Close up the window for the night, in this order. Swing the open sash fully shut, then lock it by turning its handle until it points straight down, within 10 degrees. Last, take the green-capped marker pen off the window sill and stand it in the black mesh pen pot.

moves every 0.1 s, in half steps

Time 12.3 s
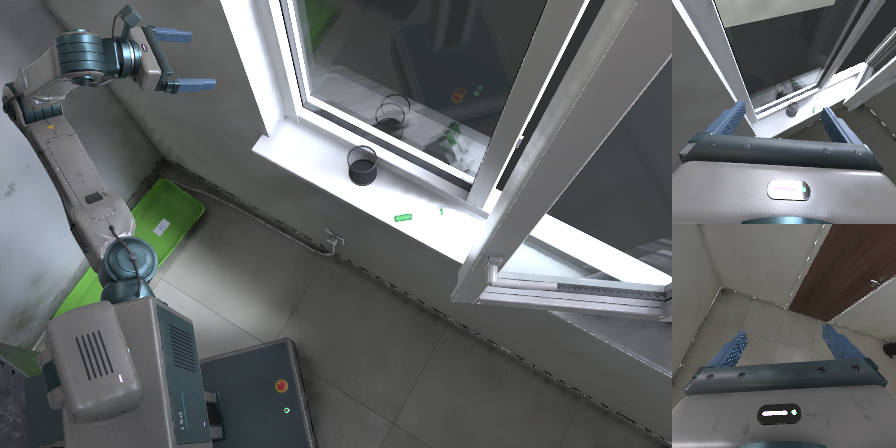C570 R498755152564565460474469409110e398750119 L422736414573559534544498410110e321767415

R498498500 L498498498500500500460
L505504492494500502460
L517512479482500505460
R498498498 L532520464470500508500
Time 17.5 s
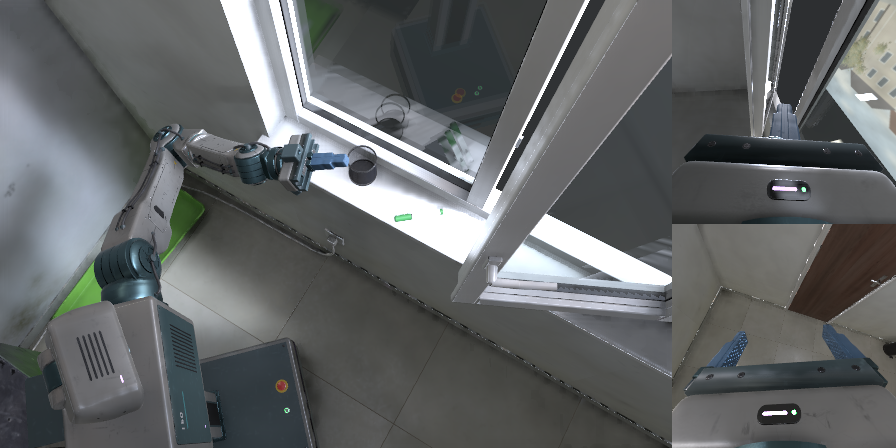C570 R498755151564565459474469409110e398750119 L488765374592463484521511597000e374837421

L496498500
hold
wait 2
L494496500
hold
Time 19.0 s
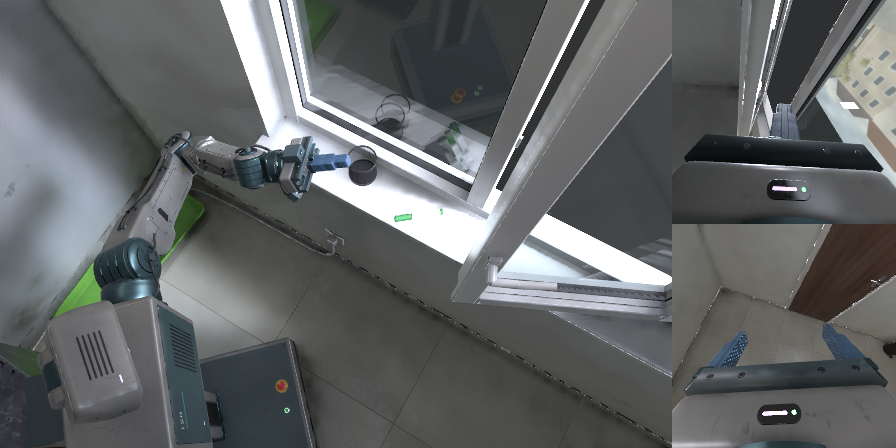C570 R498755152564565459474469409110e398750119 L489766374594467491519527594000e382843417

L527510484458502523500
L534508474458504525500
L540506465458506525500
L547502455458508527500
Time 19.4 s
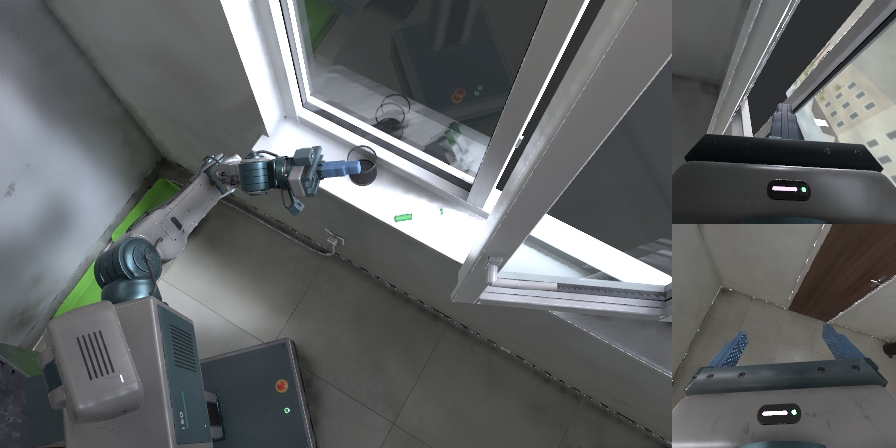C570 R498755152564565459474469409110e398750119 L495767371598480496515552584000e403854405

L556498442460510527500
L563490429462512529500
L570486417462514529500
L576482406462514529500
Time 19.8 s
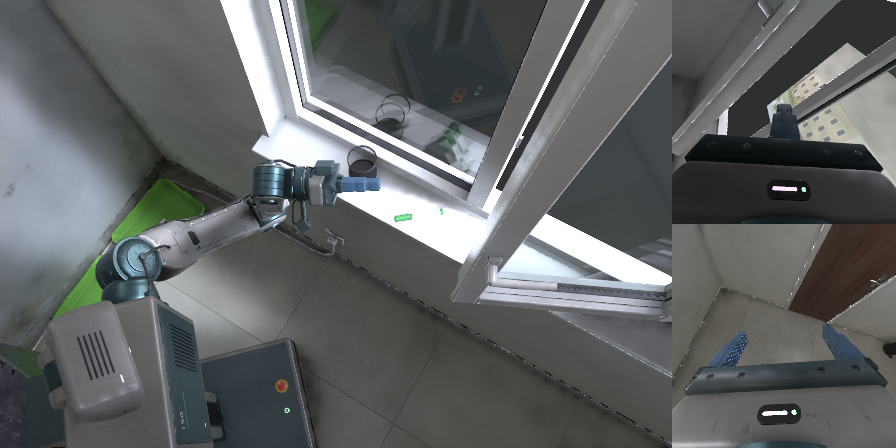C570 R498755152564565459473469409110e398750119 L506767360600495492509572569000e433856380

L579482398462514529500
L581480394462516529500
L581478392462516529500
L583478394464516529500
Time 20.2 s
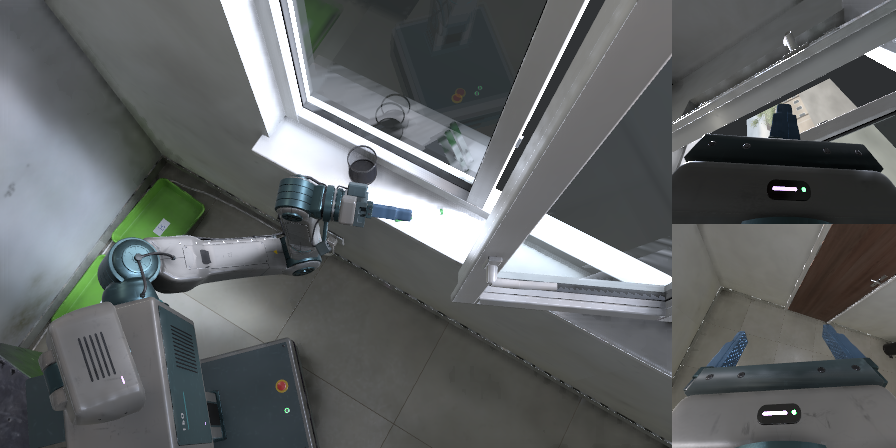C570 R498755151564566459473469409110e398750119 L520764342598509483501586551000e455848350

L585476396464514529500
L591476401464512529500
L596476407462508531500
L605476418462504533500
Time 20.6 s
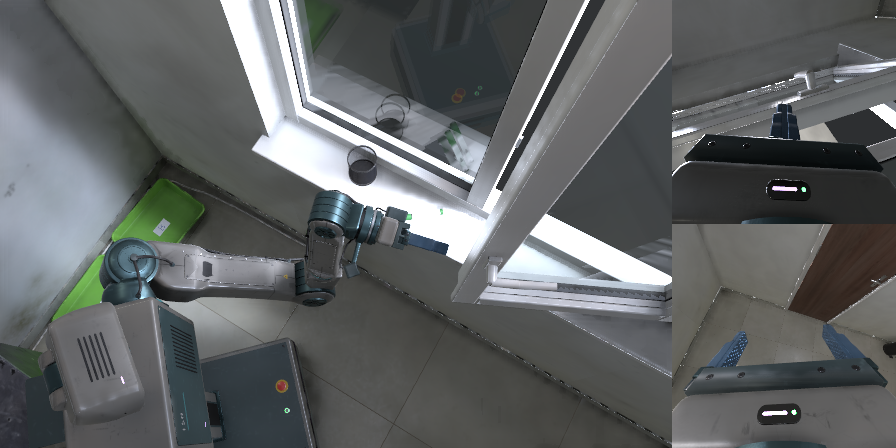C570 R498755151564565459473469409110e398750119 L535760324594521473488594533000e465836330

L605476428464502533500
L599478447470498528500
L580482464476496524500
L549488485485496515500
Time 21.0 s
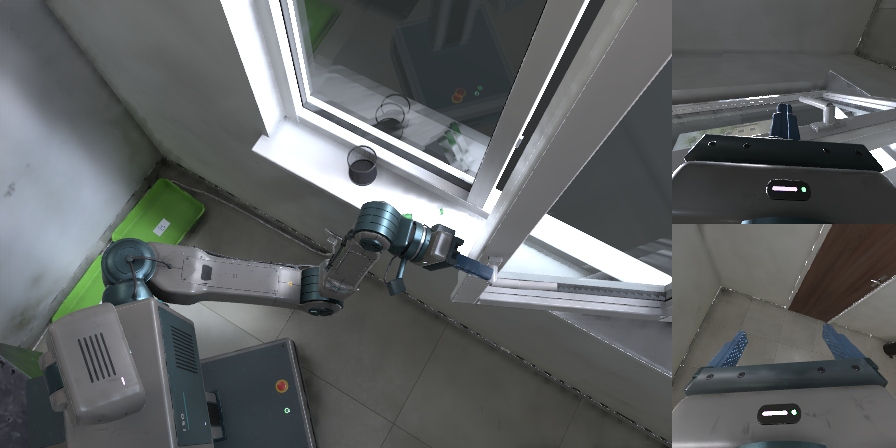C570 R498755151564566460474469409110e398750119 L552757312589533468471594516000e470823323

L522492498
L504496506
L498496506498500498500
hold
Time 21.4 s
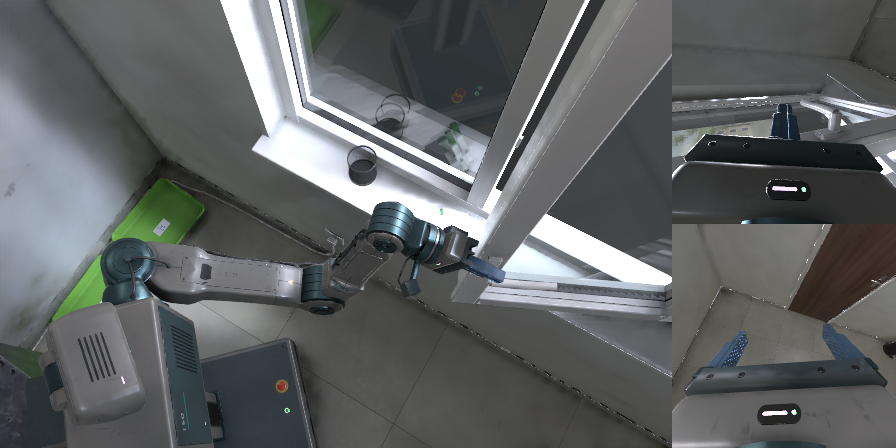C570 R498755151564565460474469409110e398749119 L555757312588535467468594512000e471820323

hold
hold
hold
hold
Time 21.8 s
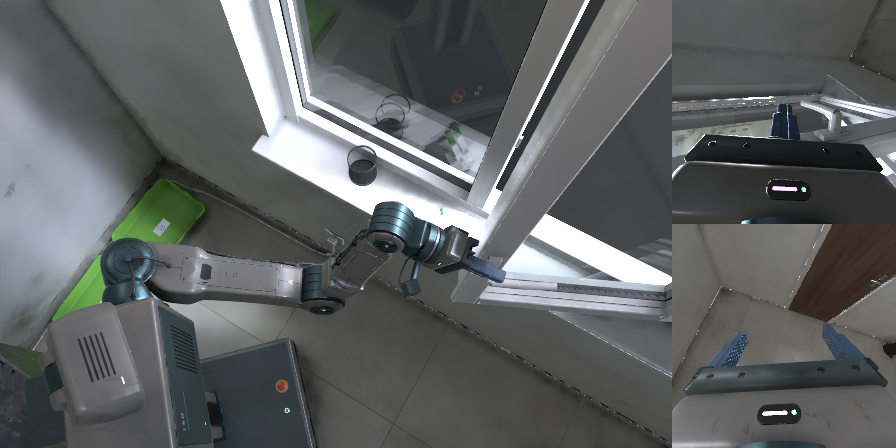C570 R498755151564566460474469409110e398750119 L556757312588534467468594512000e471820323

L494496506
hold
hold
hold
hold
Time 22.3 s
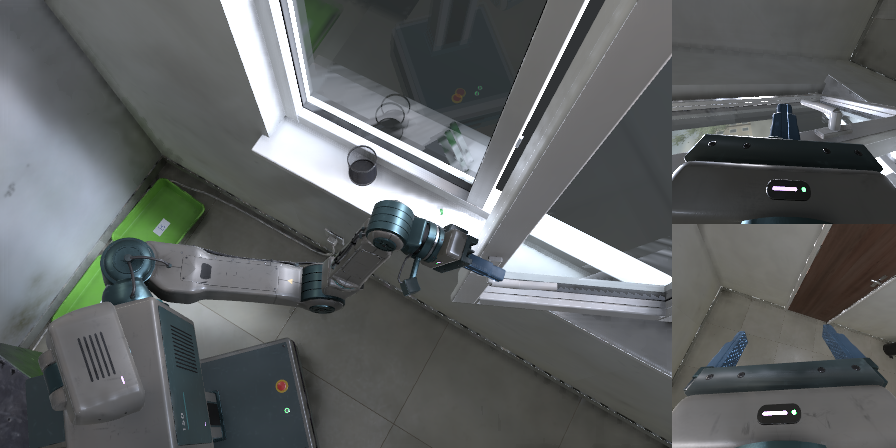C570 R498755151564565460474469409110e398750119 L555757312588534467468594512000e471820324

L497498520
L499498540
L500498562500498500500
L503498574
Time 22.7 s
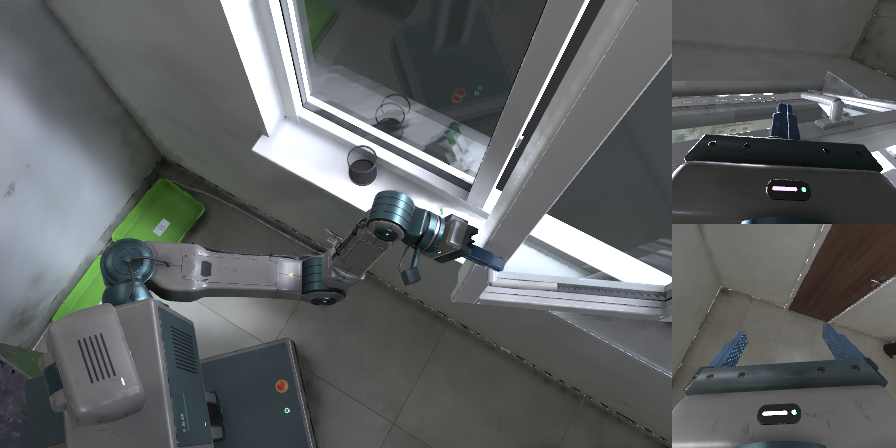C570 R498755151564566460474469409110e398750119 L556757318588534467468594512000e471820329

L504498584500492500500
L507498594500488500500
L512496611500480500500
L517496623500476500500
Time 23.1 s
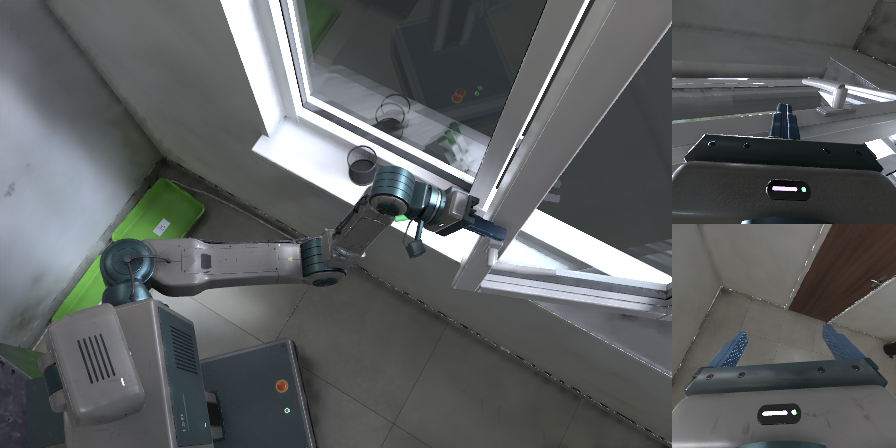C570 R498755151564566460474469409110e398750119 L558757333590535474467594510000e471819339

L521498633500474500500
L525498633500472498500
L531498630500472498500
L535496626500470500500
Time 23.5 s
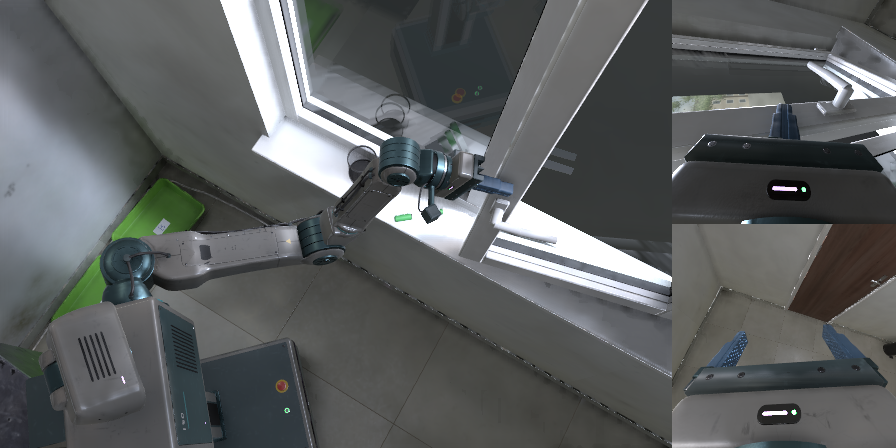C570 R498755151564565460474469409110e398750119 L564757355593534488466594504000e470817351

L536496620500472500500
L538496612500474500500
L535498594500478498500
L529498576500482500500
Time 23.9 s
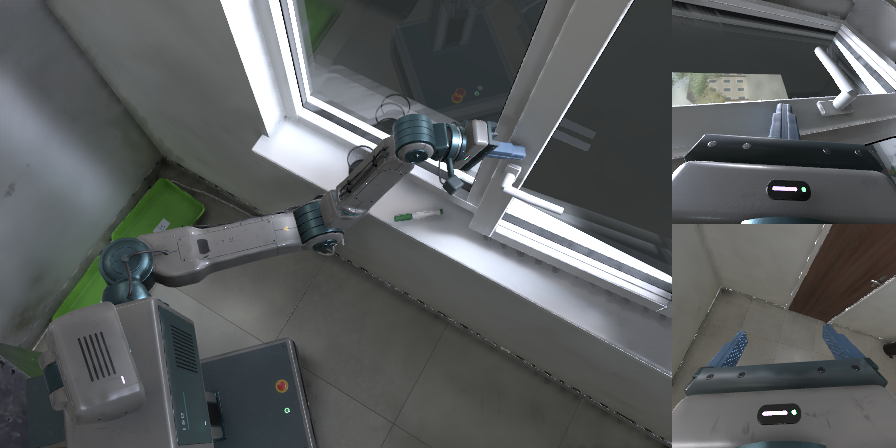C570 R498755151564565460474469409110e398750119 L571757373594534502466594499000e469812358

L522498557500486500500
L517496541500490500500
L512496527
L507496520
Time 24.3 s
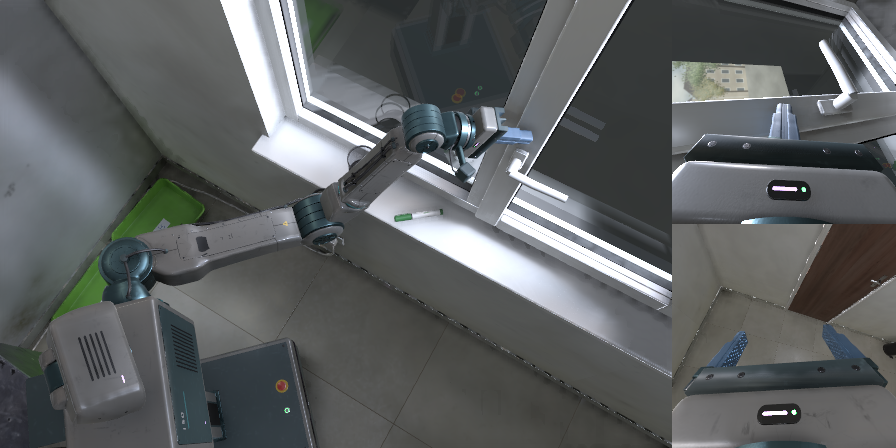C570 R498755151564565460474469409110e398750118 L575757379594535507465594497000e469808360

hold
L501498510
hold
hold
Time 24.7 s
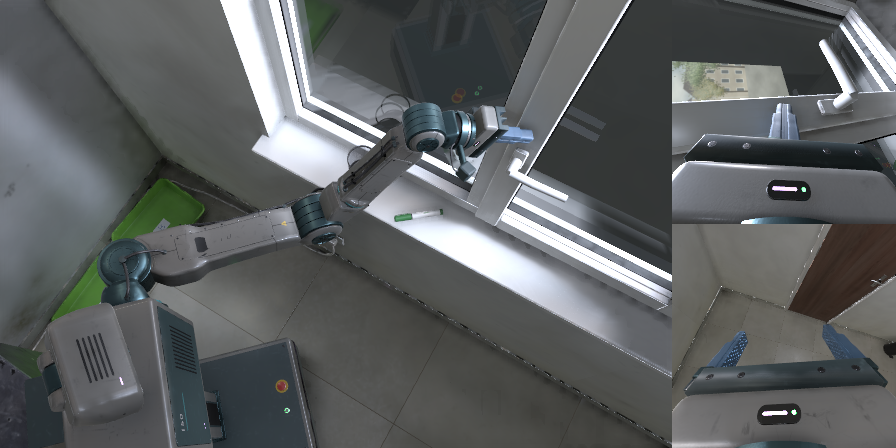C570 R498755151564565460474469409110e398750119 L575757379593535506465594497000e469808360

L487496493500498498500
L474496472500496498540
L470504440500490496540
L474518414500486494540
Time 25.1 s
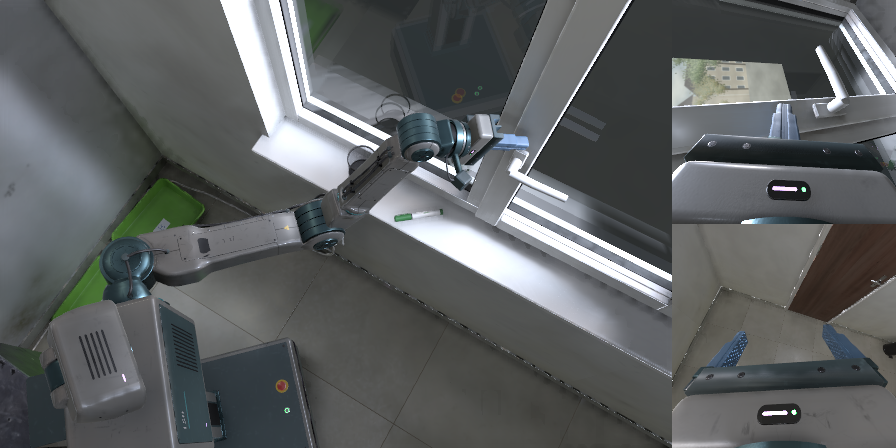C570 R499755152564566459474469409110e398750119 L572757376594534509466594497000e469811357

L493542402503482484540
L512566407506480474540
L533590431508482465523
L545602461509486459500
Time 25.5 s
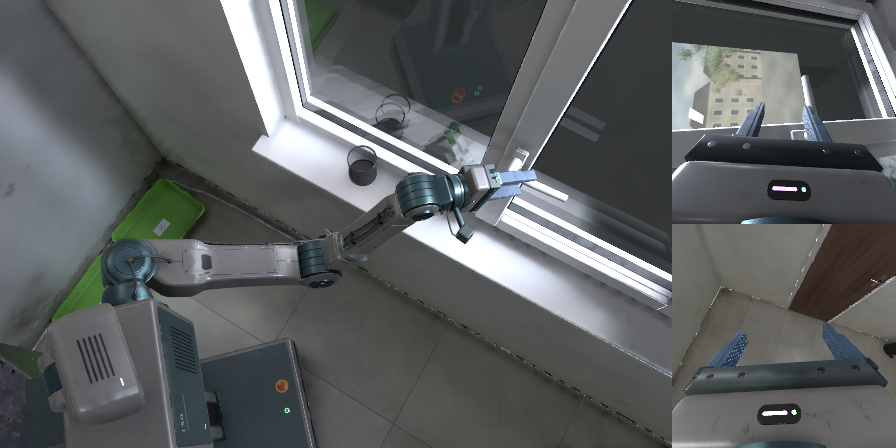C570 R498755150564566460474470409110e398750119 L573766360596522519479598496055e468827340

L543600489509492461500
L534584506508496465500
L519552509
L506524504503500488500
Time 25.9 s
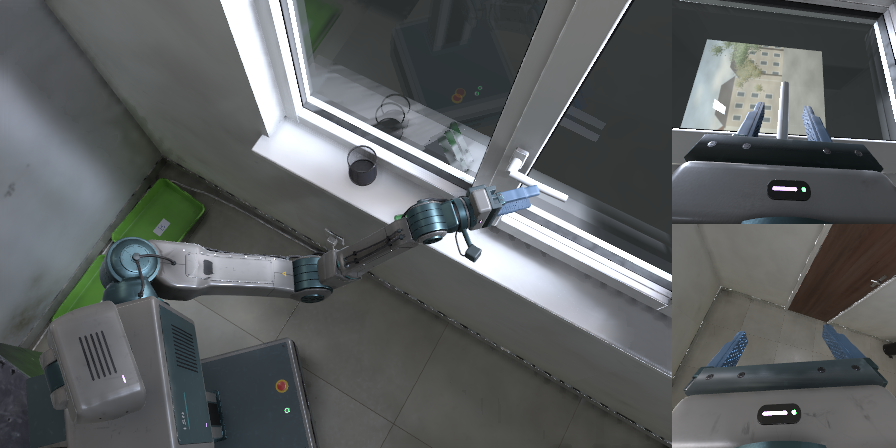C570 R498755152564565459474469409110e398749119 L581782359597501523499600499055e462842334

hold
hold
hold
hold
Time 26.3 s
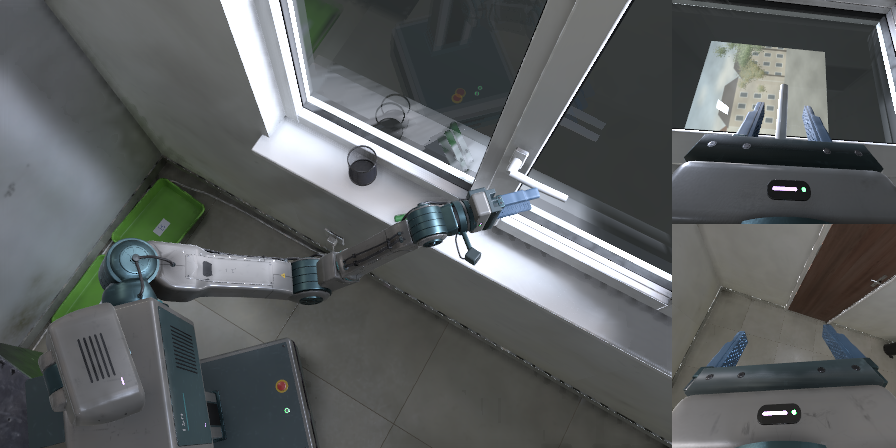C570 R498755151564566460474469409110e398750119 L581782358597500523500600500055e461843334

hold
hold
L496496506
L496496504
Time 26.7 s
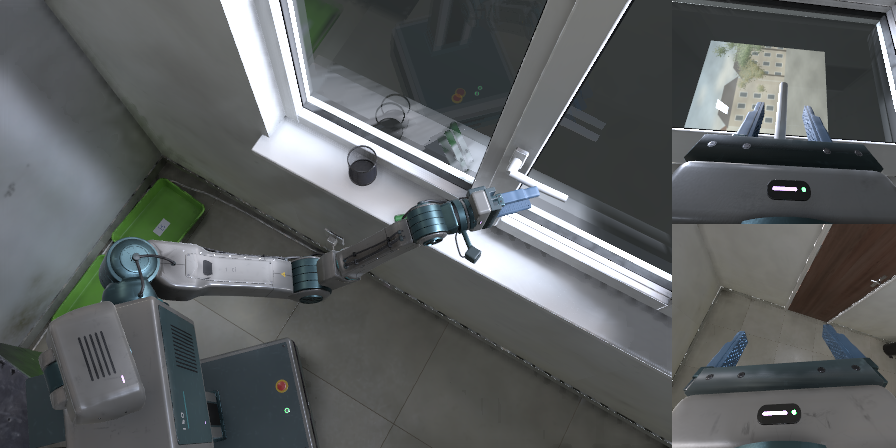C570 R498755151564565459474469409110e398750119 L581782359597500523500600500055e461843334

hold
hold
L496498504
L496498504
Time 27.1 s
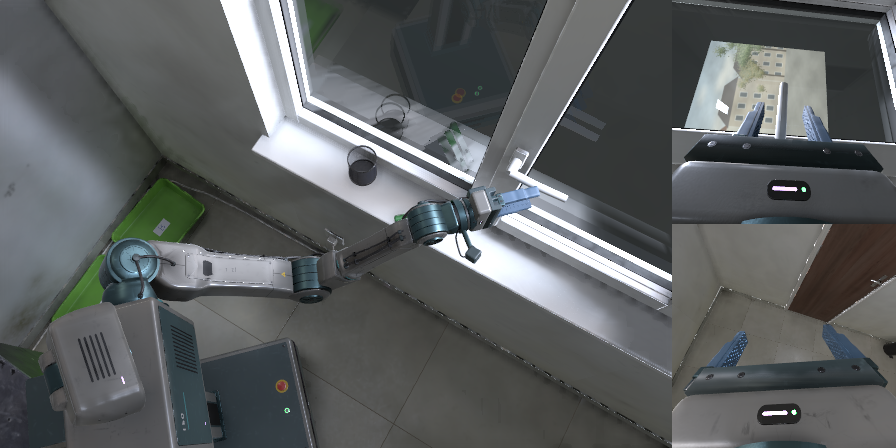C570 R498755151564566460474469409110e398750119 L581782359597500523500600500055e461843334

hold
L504496504
L521496507
L537496511
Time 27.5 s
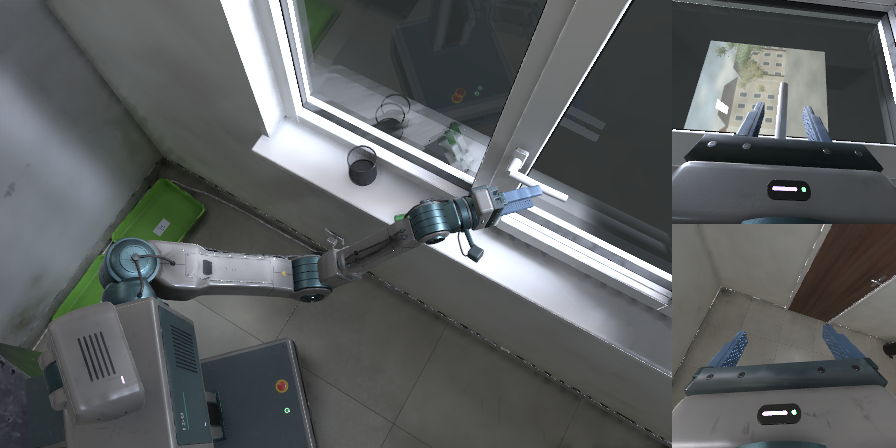C570 R498755151564565460474469409110e398750119 L583782360597500523500600500055e462842335

L549496517
L549498517
L545498517
L537498513500500500460
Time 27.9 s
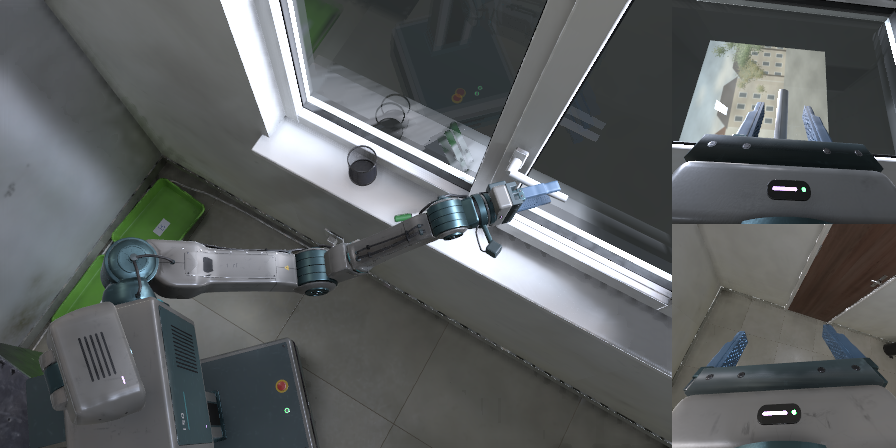C570 R498755151564566460474469409110e398750119 L592782362597500523500600500055e465836337

L527496510500500500460
L517496507500500500460
L506494504500500500460
L502498504500500500475
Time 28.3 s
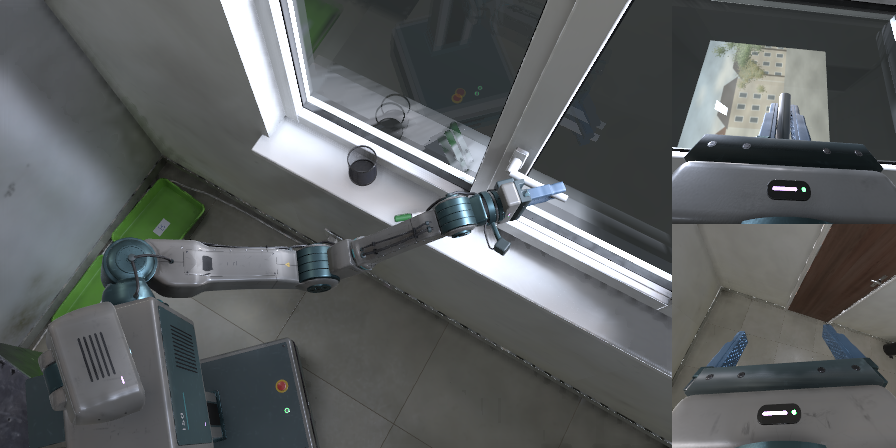C570 R498755151564565460474469409110e398750119 L595782363597500523500600500017e467832338

L500500502
hold
hold
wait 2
L503500508
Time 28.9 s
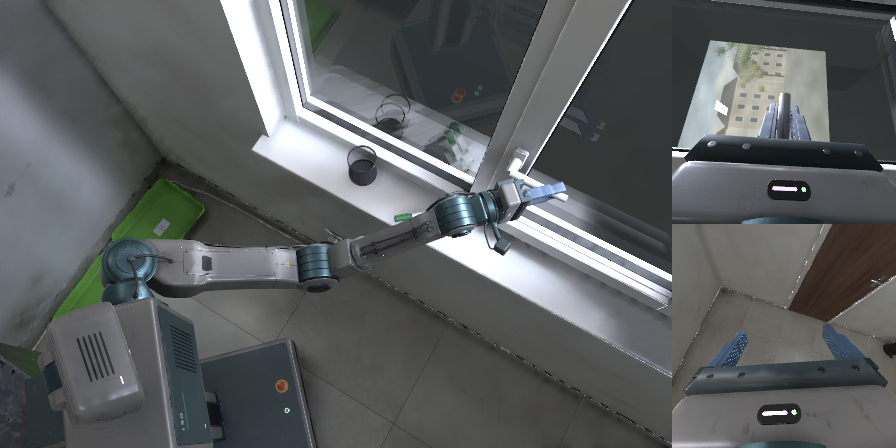C570 R498755151564565460474469409110e398750119 L595782363597500523500600500017e467831338

L507502514
L507510516505500508500
L507518518509500517500
L507530518514500527500
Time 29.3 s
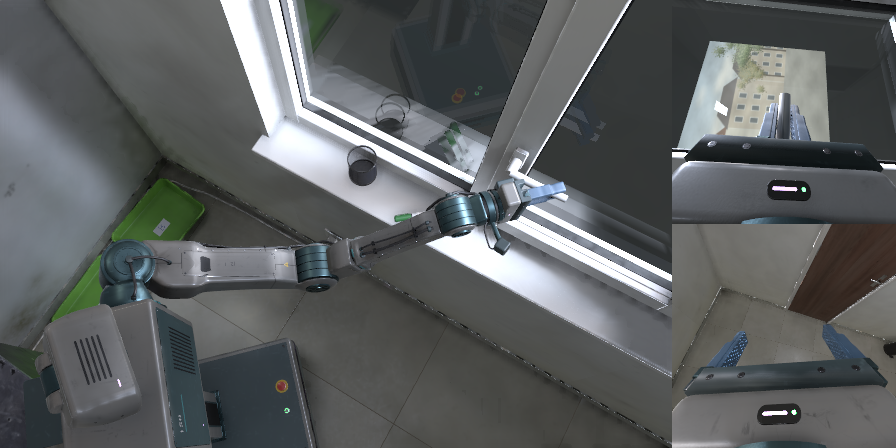C570 R497755150564565460473470409110e398749119 L595782363597500523500600501017e467831339

L505542518521500537500
L501554518525500544500
L499564520528498550500
L496568522528498554500
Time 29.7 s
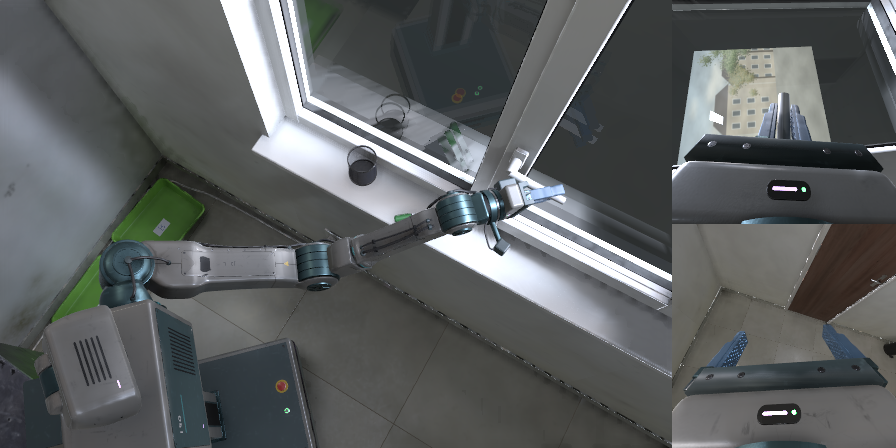C570 R497755150564565460473470409110e398749119 L595786363596512523485598511018e468829339

L492568525528498556500
L486568529528498556500
L482568531528498556500
L478566532530496556500
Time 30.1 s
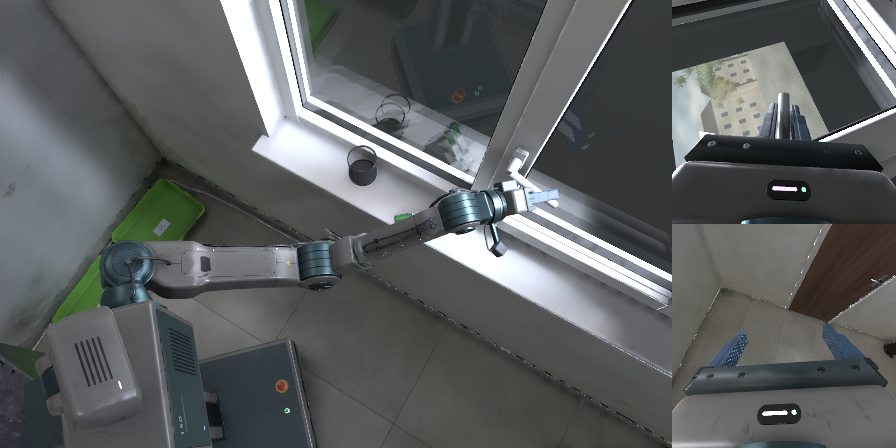C570 R498755150564566460474470408110e397748119 L593793364591532527462589526018e469826340

L474564534530496556500
L470560534530496554500
L466556536528496554500
L462554537528496554500
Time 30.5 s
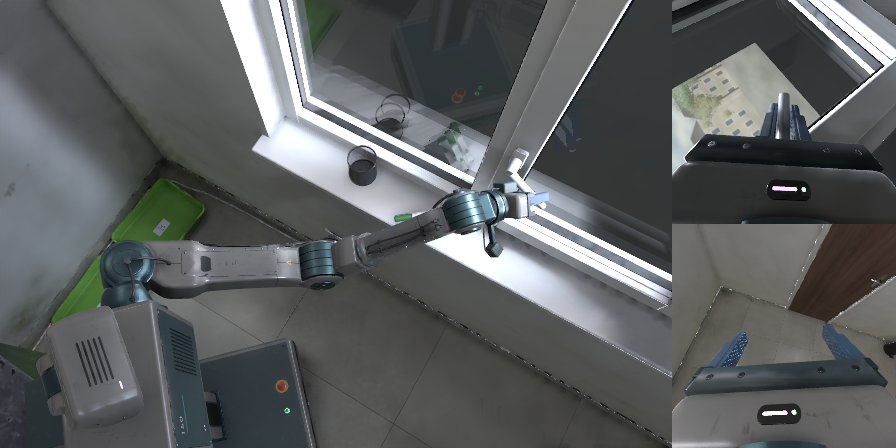C570 R498755150564566460474470408110e397748119 L589799366581548533442572538017e470823339

L458550537528496554500
L457546539530496554500
L455542539530496554500
L451538540530496554500
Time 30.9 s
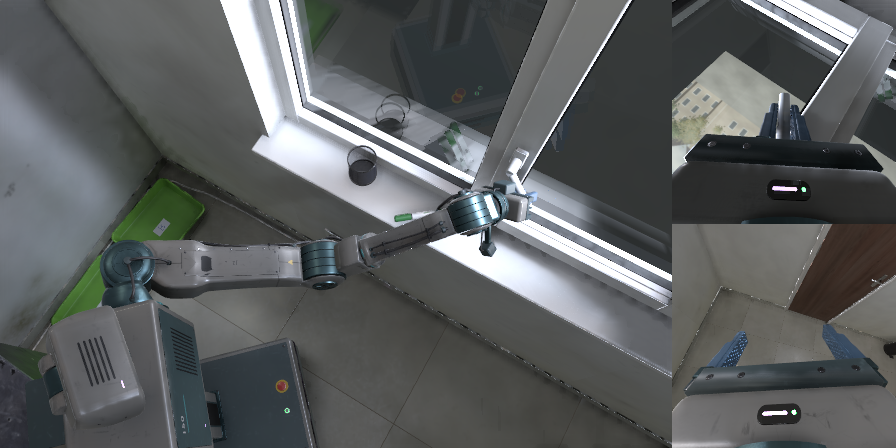C570 R498755150564566460474470408110e397749119 L584804369568561541427549547017e471820338

L449534542530496554500
L447530542530494552500
L447526544530494552500
L445522544530494552500
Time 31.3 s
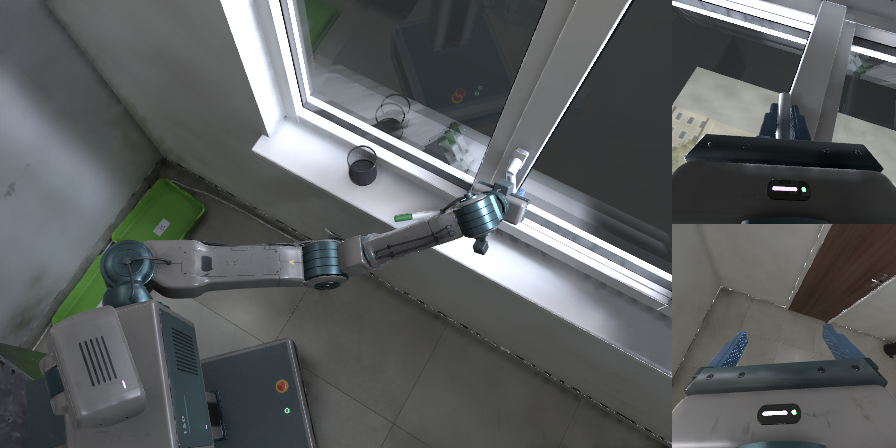C570 R498755150564566460474470408110e397749119 L579807372554568550419526552017e472816337

L445518544530496550500
L449514542527496546500
L455512539523496539538
L464512531516496529500
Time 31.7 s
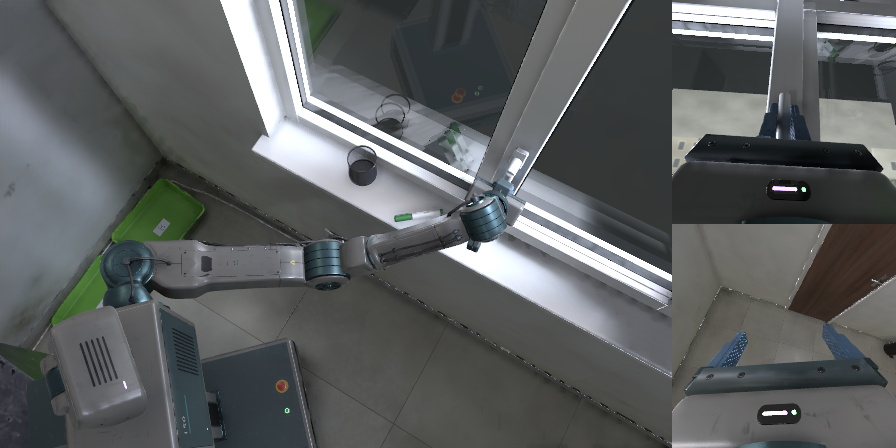C570 R499756150564566460474470408110e397749119 L573808376537571561416497554017e473813336

hold
L472512524507494514500
R487490511
hold
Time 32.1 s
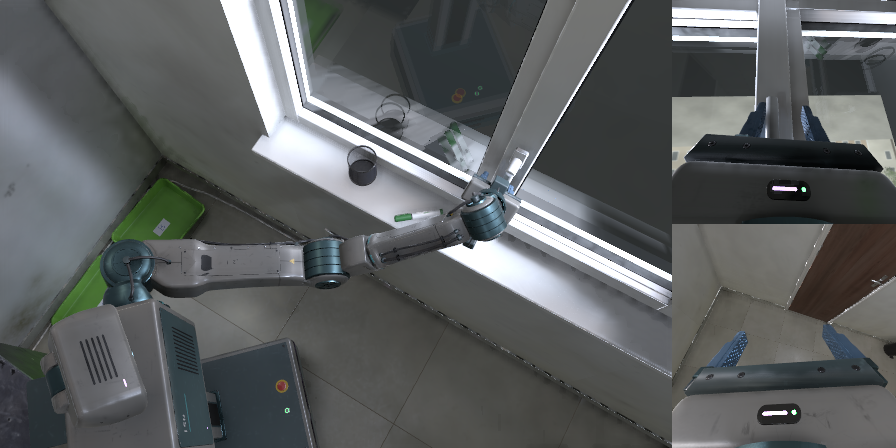C570 R498755152564565460474469409110e397749119 L569809380531571564415490552056e473814337

R498498500 L498498500
R501502492 L500498496
R500500496
hold
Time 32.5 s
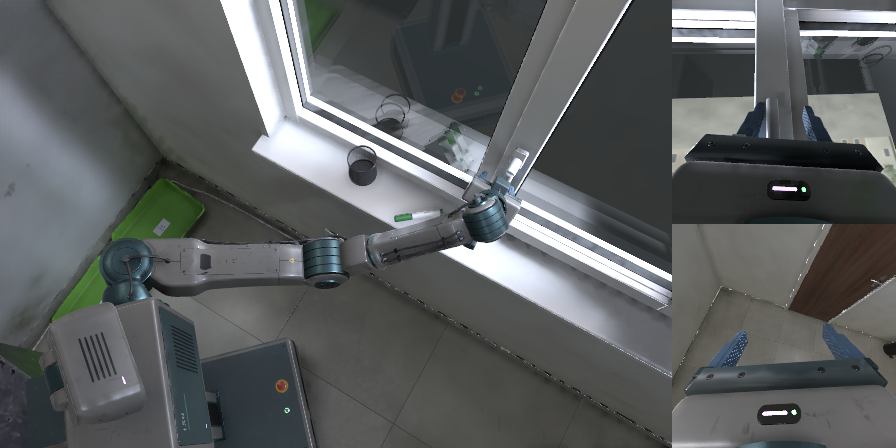C570 R498755151564566460474469409110e398750119 L570810379529570565415488552055e473812336

L492496507
L492496507
hold
hold
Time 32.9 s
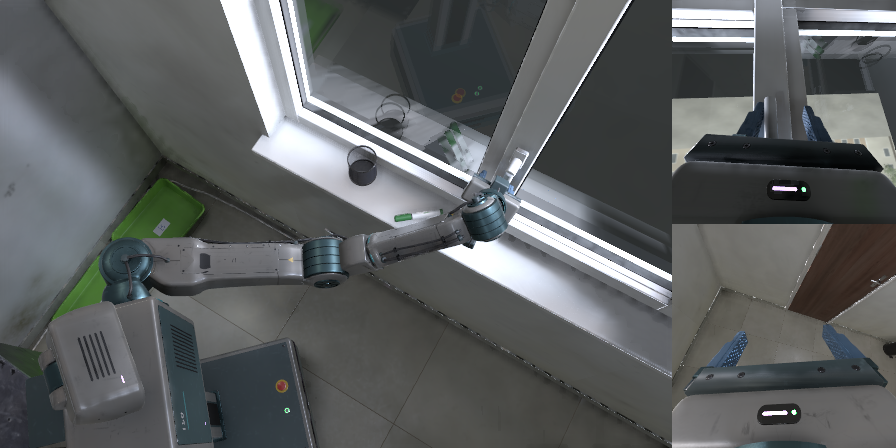C570 R498755151564565459473469409110e398750119 L569809380529570565415488552055e473812336

hold
hold
hold
L494498500
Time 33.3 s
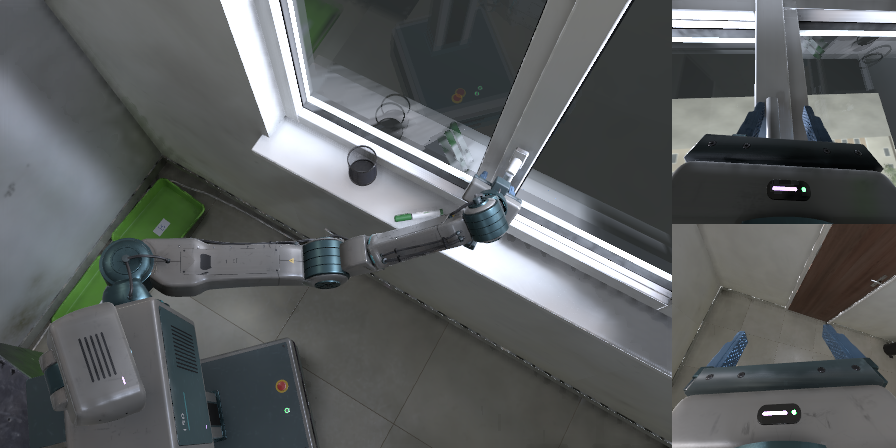C570 R498755151564566460474469409110e398750119 L570809379529570565415488552055e473812336

L494498498
hold
hold
hold
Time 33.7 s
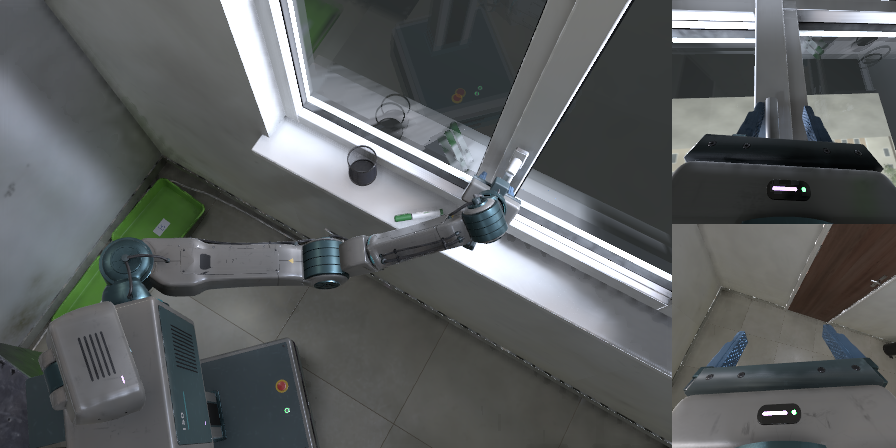C570 R498755151564565460474469409110e398750119 L569809379529570565415488552055e473813336

L493488484
L490478467
L480468447500502500500
L474470438500504500491
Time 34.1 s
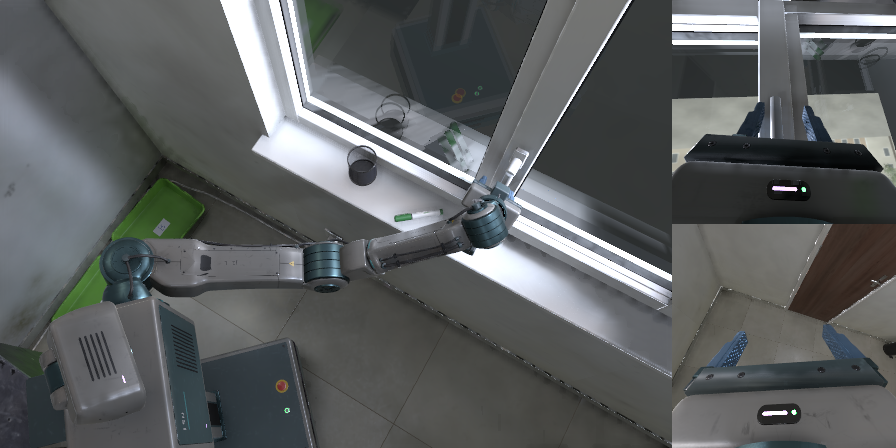C570 R498755151564566459474469409110e398750119 L568807374530570565415488552055e473813333

L460492445498512500500
L451524463496520502500
L441560490494530502500
L435588515494536502500
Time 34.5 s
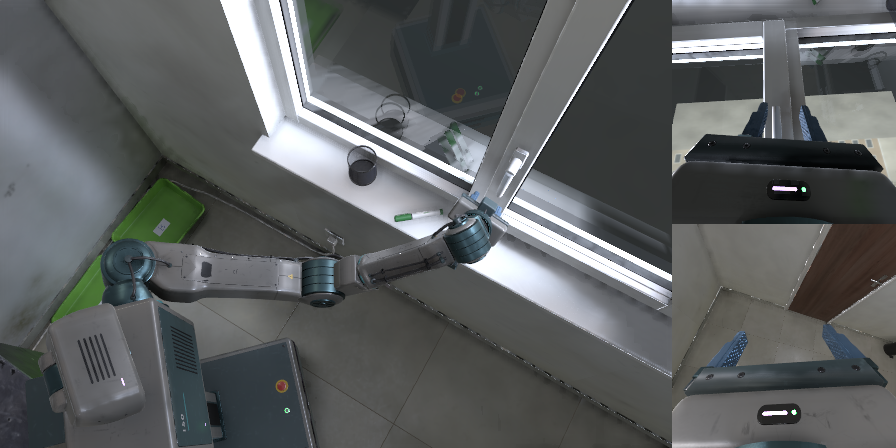C570 R498755151564566460474469409110e398749119 L562807366534571561420488558046e470824328

L430602531494540502500
L427606539496542502500
L427604539496542502500
L425604539498540502500
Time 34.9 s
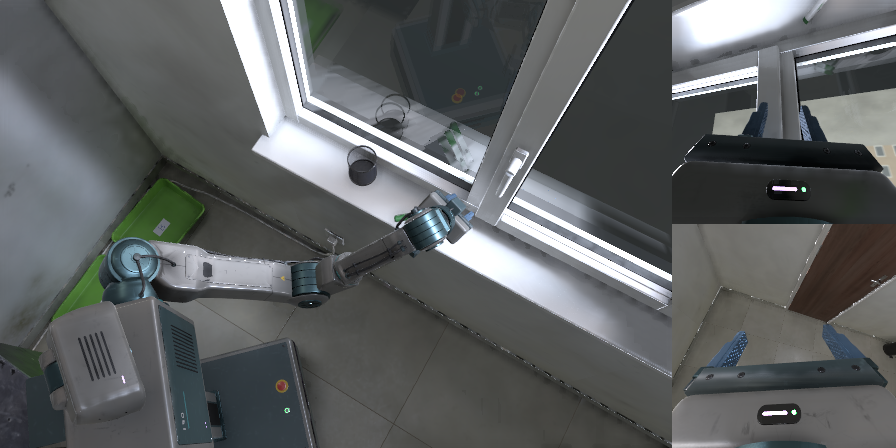C570 R498755152564566460474469409110e398749119 L550826372548574548438489578046e459847333

L424602537498538500500
L424602537498538500500
L424602537498538498500
L424604535498536498500
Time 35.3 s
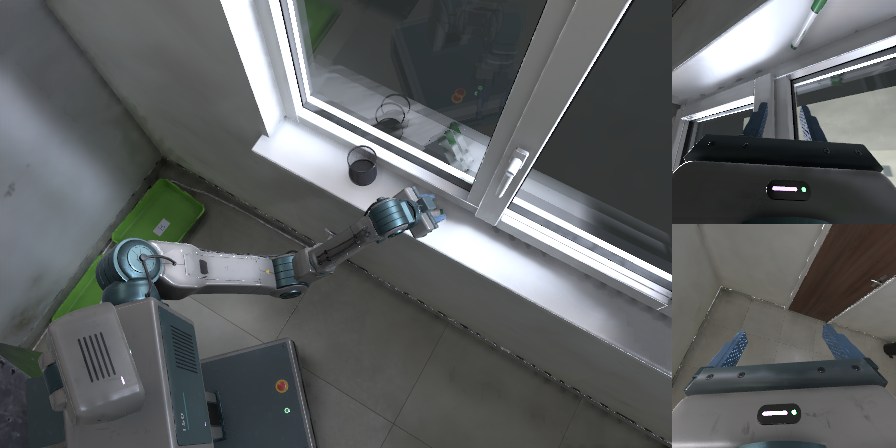C570 R498755151564566460474469409110e398750119 L538844378557574535457490590046e443865343

L424604533496534496500
L426604533496532494500
L426604533493530492500
L428602531491528493500
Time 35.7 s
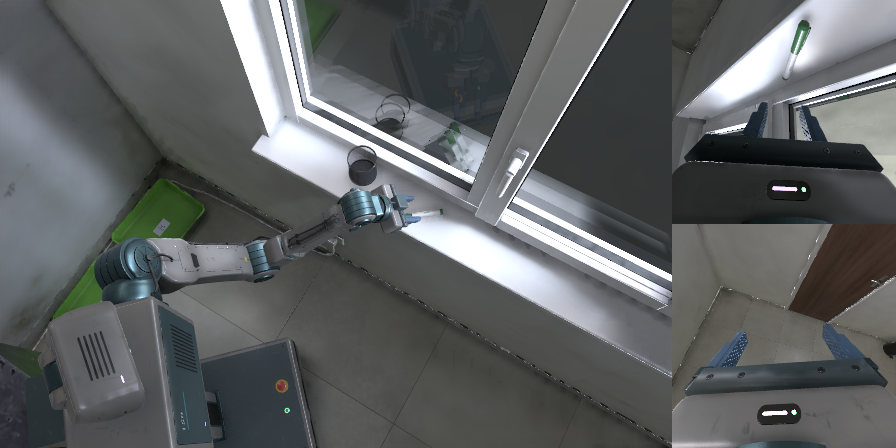C570 R498755151564566460474469409110e398750119 L528859383564573524473493596046e421877357

L434588529489524493500
L446570524489520493500
L465544516492512495500
L482522507496506496500
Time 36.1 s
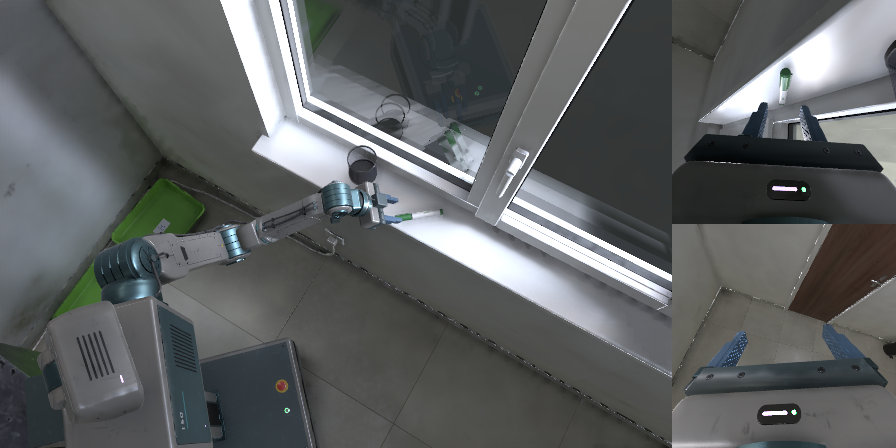C570 R498755152564565460474469409110e398750119 L517875388570571510487499599046e402881370

L494506502
hold
hold
hold
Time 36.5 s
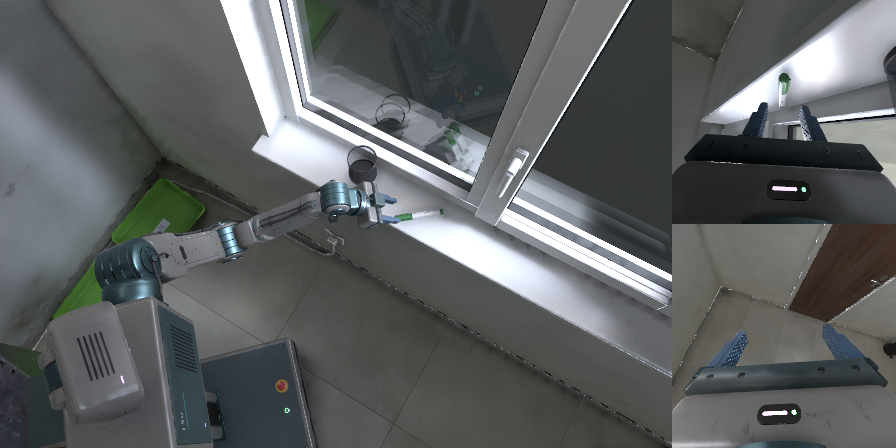C570 R498755151564566460474469409110e398750119 L517876388570571509487500599046e400881371

hold
hold
hold
L500498500
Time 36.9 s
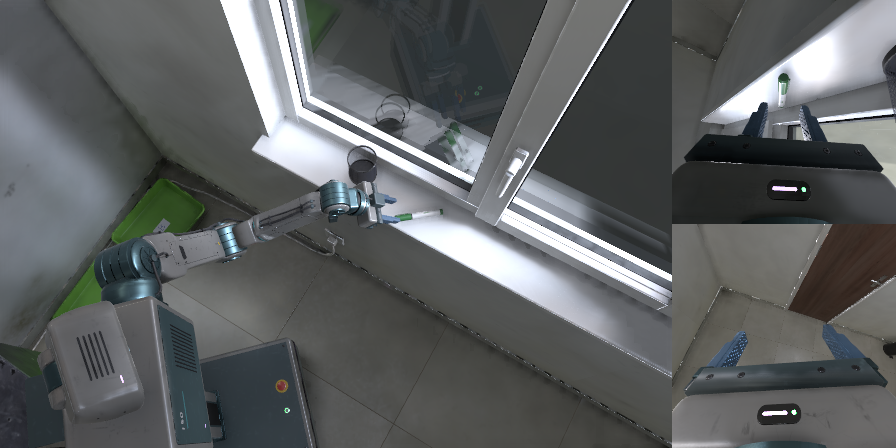C570 R498755151564565460474469409110e398750119 L516876388570571509487500599046e400881371

hold
hold
hold
hold
L504514502
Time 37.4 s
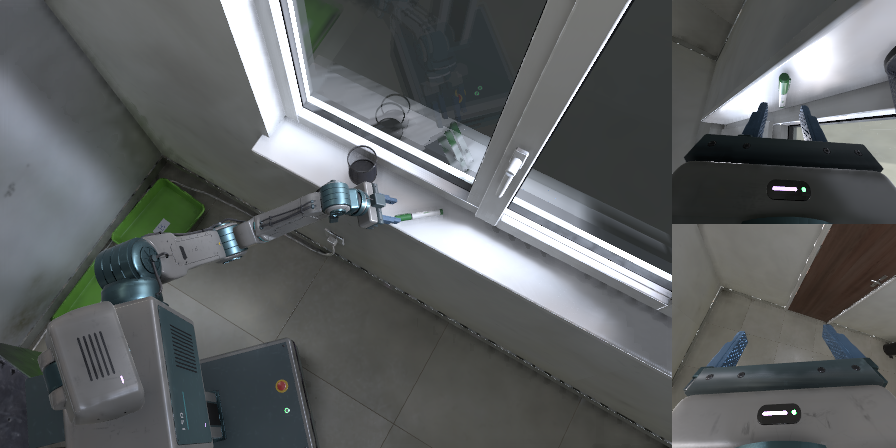C570 R498755151564565460474469409110e398750119 L517876388570571509487500599046e400881370

L512530503
L520548505500498500500
L522554504
L518552503
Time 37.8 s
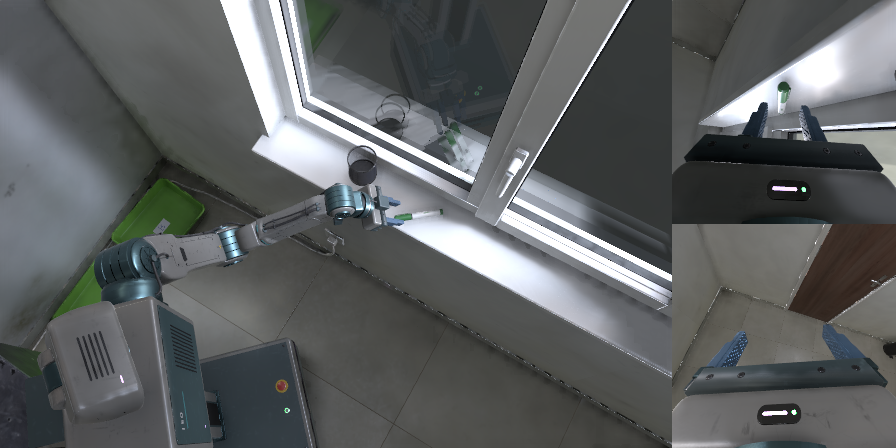C570 R498755151564565460474469409110e398750119 L520883388570571509487500599046e401882368

L512542503500498500460
L506530502500498500460
L502522502500500500460
L500512502
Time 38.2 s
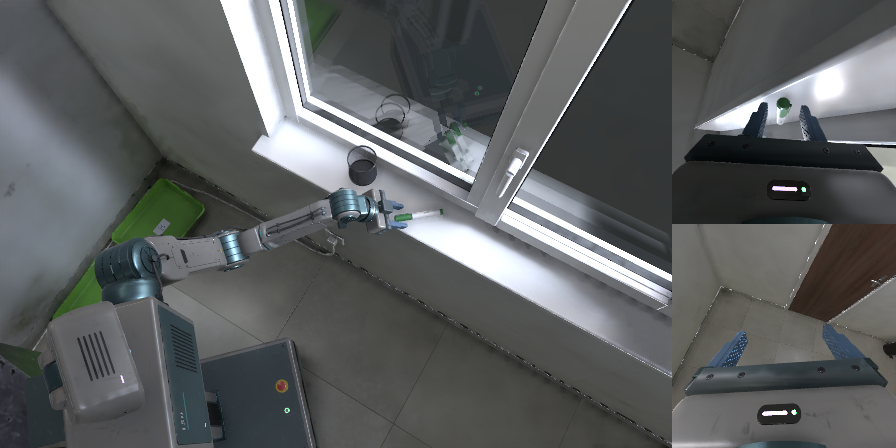C570 R498755151564565460474469409110e398750119 L522889389570571510486500599042e401883365

L498506502500500500460
L498502502500500500479
hold
hold
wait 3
